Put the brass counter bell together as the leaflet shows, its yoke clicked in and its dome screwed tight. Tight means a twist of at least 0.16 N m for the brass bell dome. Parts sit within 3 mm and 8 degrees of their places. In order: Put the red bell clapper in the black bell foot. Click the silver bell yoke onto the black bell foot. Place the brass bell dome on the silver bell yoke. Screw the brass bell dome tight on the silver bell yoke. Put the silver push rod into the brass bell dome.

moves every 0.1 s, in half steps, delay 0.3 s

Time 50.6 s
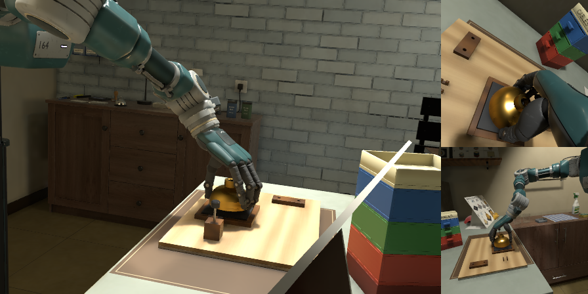C511 R511566462500600501581501442075t514503625i521594626m504593625r487590621l472592608e449484412

R501498502498612501500t501510500i500495500m500497500
R499498503498592501500t500504500i500499500m500499500l500501500e527514558
R496498501498562501500t500500501i500501500m500501500r500501500l500503499e524488544
R496496501500514500500t500499500i500502500m500502500r500502500l500504499e514470516
R499498503500466500500t500499500i500502501m500503500r500503500l500503499
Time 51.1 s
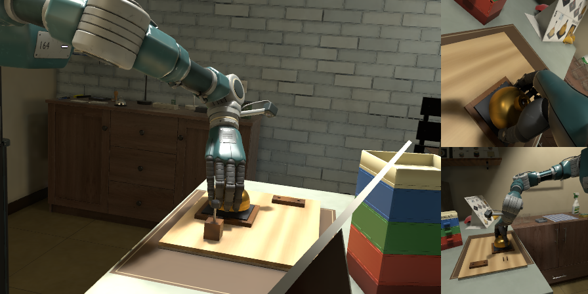C511 R511566462500600500492500400076t514502625i521594625m504593625r487590621l472591609e459492430

R498498501500424500500t500498500i500503501m500503500r500504500l500503499
R498500501500400500500t500494500i500504500m500506500r500507500l500506498
R498498501500390500500t501494500r500508500l500508496e463474432
R499498503500388500500l500506497
R499498503499388498500t501498500l499504498
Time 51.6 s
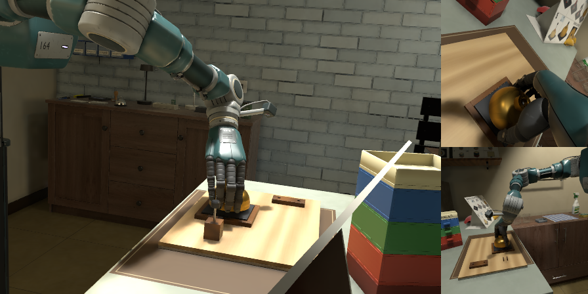C511 R511566462499600500543500410087t514497625i521599626m504599626r487597622l473596607e458484425

R499498504501388497500t501502500i500499500m500498500r500497500l499496502
R498498505502388499500t500507500i500493500m500495500r500495500l500495502
R499498503500392500500t500508500i500491500r500495500l500495502
R498498501502410499500t500502499i500498499m500495500r500495500
R499498503502434499500t500502500i500503500m500495500r500496500e478490480
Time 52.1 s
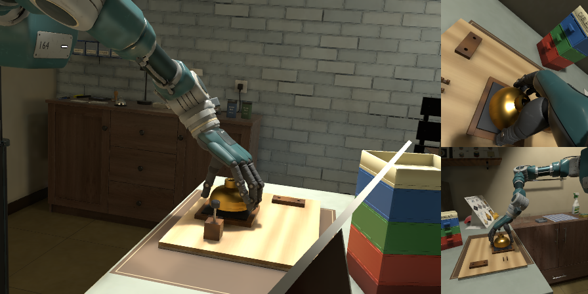C511 R511566463499600500600501491082t515499625i521595626m504597625r487596622l473593608e446476407

R499498503502464499500t500501500i500499500m501500500r500495500l499501500
Rt500507501i500495501m500499500r500497500
R501498502t500512501i500492501m500498500
Rt500513501i500492501m500497500
R501500502500504500500t500512500m500496500r500499500
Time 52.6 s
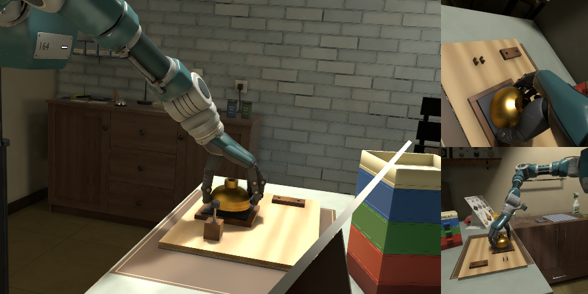C511 R511566462500600500595500532077t515503625i521594626m504594625r487590621l472591609e441472403

R499500503500524500500
R499502503500548500500t501512500
R499502503500578500500i499492500l500499500
R501500502498600501500t501513500
R501500502497612499500
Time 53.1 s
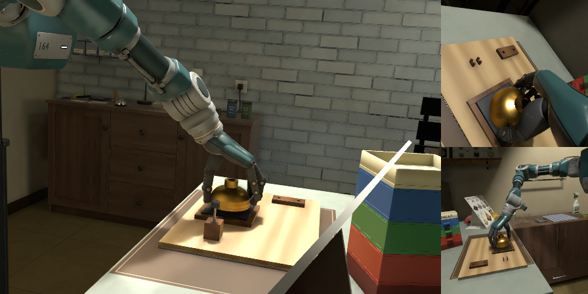C511 R511566463499600501599500514075t515504625i522593626m504594625r487589621l472591608e441476403

R499500503497614499500e555532565
R498500501498614501500
R498500501498614501500
R498500501498614501500
R496500499498608501500t500510500i499494501
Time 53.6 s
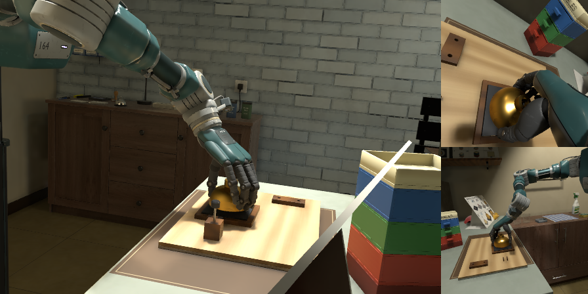C511 R511566463500600501559501419075t516503625i521593625m504593625r487589621l472590609e452486416

R494500502498588501500t500503500i500498500m500499500e526516556
R494500502498560501500t499500500i500501500m500501500r500501500e524488543
R496500501500512500500t499499500i500501500m500502500r500502500l500502500e514470516
R499500503500464500500t499499500i499502500m500503500r500503500l500503499
R499498503500424500500t499498500i500502500m500503500r500503500l500503499
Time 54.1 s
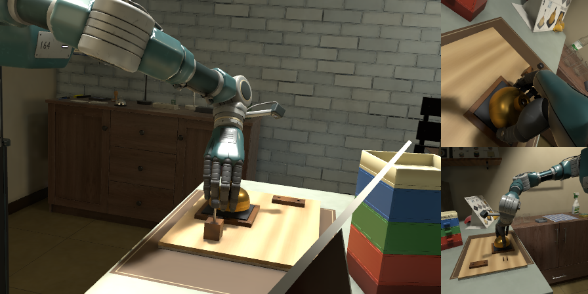C511 R511566462500600500487500401077t517502625i522594625m504593625r487589621l472590609e460492431

R499498503500400500500t499495500i500505500m500506500r500507500l500505498
R499498503500388500500t499494500m500504500r500509500l500508496e463472430
R499498503500386500500l500506497
R499498503500388500500t500498500
R499498503500388500500t500503500i500497500m500498500r500497500
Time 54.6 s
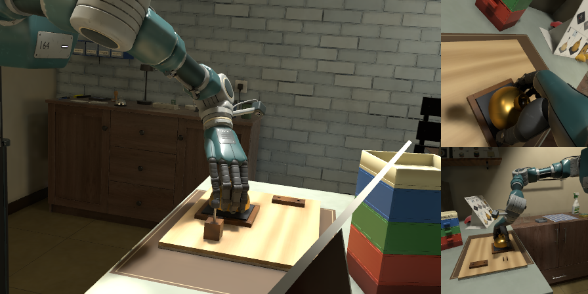C511 R511566462500600500552500415089t515496625i521600625m504600625r487598622l472597606e456483421

R499498503502386499500t500504500i500495500m500495500r500495500l500496502
R499498503502390499500t500504500i500495500r500495500l501495503
R499498503501410497500t500504500i500495500m500495500r500495500l501495503
R501498502501440497500t500504500i499500500m500495500r500495500l500498501
R499498504502488499500t500504500i500501500m501500500l500497501
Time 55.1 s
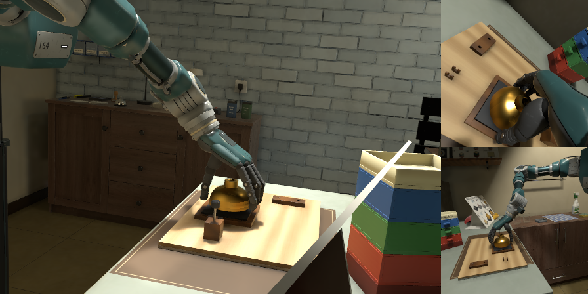C511 R510567462499600499600501501083t515498625i521596625m504596625r487596622l472598606e443475405

R499496504502536499500t500502500i500497500m501500500r500496500l500496502
R499498503500576500500t500507501i500493501m500499500
R500498500500600500500t501513501i500491501m500496500
R501498502500612500500e548536553
R501500502499614498500t501513500i499491501m500496500r500499500l500499500
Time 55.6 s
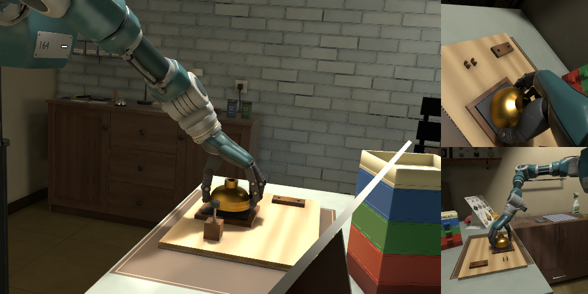C511 R511566462500600500600500498077t515502625i521594625m504594625r487590622l472592608e443477404

R501500502497614499500
R498498501498614501500
R498498501499614503500i499492500
R498498501498610501500t500510500i499494500m500498500
R497498503498590501500t500503500i500498500m500499500e524522555
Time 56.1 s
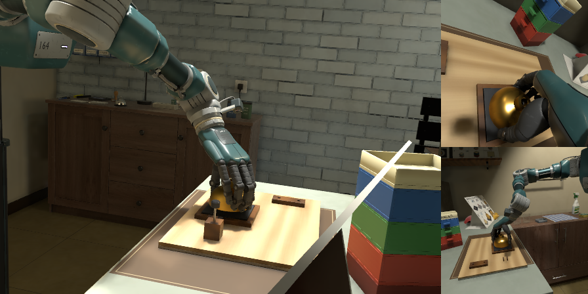C511 R511566462500600501541501409075t516503625i521593626m504593626r487588622l472590609e455486420

R497498503498562501500t499500500i500501500m500501500r500501500e519500542
R497498503500512500500t499499500i500502500m500502500r500502500l500501500
R499498503500464500500t499499500i500502500m500503500r500503500l501500500
R500498500500424500500t500498500i500502500m500503500r500503500l500502500
R500500500500400500500t500495500i500505500m500505500r500507500l500506498
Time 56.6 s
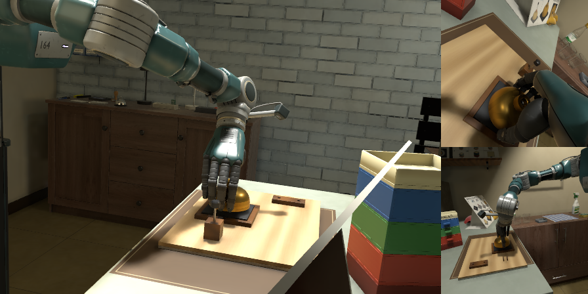C511 R511566462500600500492500400079t515501625i521595625m504594626r487590622l472591609e460490432

R499500503500388500500t500494500i500504500r500510500l499509496e463470430
R497500503500386500500m500503500l500508497
R497498503500388500500t500498500
R499498503500388500500t500502500i500497500m500498500r500497500l500501500
R499498503502386499500t500504500i500495500m500496500r500495500l500495502
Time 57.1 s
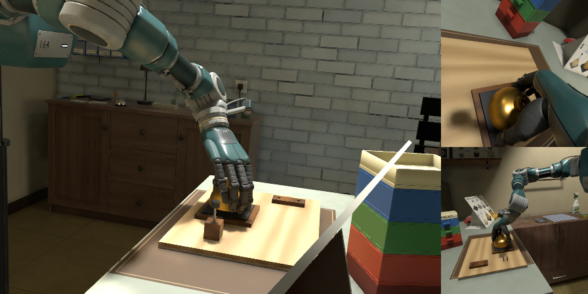C511 R511566462499600500569500427090t515494625i521600625m504600626r487600622l472599605e453482417

R497498503502390499500t500504500i500495500m500496500r500495500l500496502
R499498503501410497500t500504500i500495500m500496500r500495500
R501498502501440497500t500504500i500499500m500496500r500495500l500497502
R501498502502488499500m500495500
R499498503502536499500t500501500i500498500m500501500r500496500l500496502
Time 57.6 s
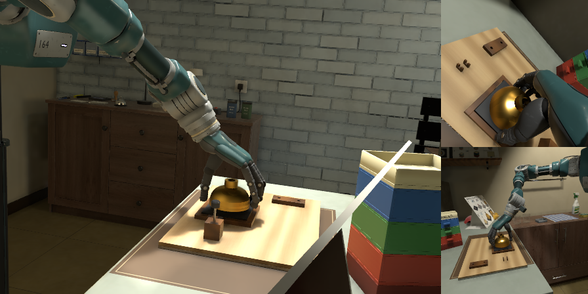C511 R511566462500600499598500521080t515500625i521594625m504595626r487594622l472596607e442474404

R497498503500576500500t500507501i500495501m500500499
R499498503500600500500t501512501i499492501m500498500
R499500503500612500500t500512501i499491501m500496500
R499500503498614501500t500512500i499491500m500496500r500499500e555534565
R499500503498614501500
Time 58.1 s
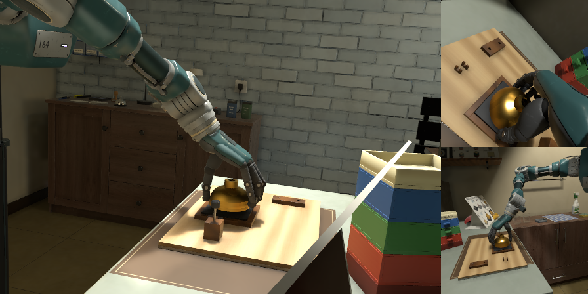C511 R511566463500600501595501469076t515503625i522593626m504594625r487589622l473590609e444480406

R498500501498612501500l500501500
R498500501498612501500
R496500501498608501500t500509500i499494501
R496500501498590501500t500503500i500498500m500499500e527520558
R496500501498562501500t499500500i500501500m500501500r500501500
